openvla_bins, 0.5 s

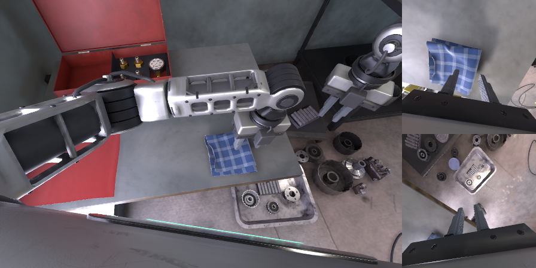R 333 -52 502, 0 51 86, 86 45 -26, 24. L 122 25 514, -9 51 86, 99 -8 14, 46. Base. Head 8 60. Camera 496, 0 -50 -87

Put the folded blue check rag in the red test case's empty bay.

128 128 128 128 128 128 55 128 136 142 126 128 128 105 128 128 128 128 128
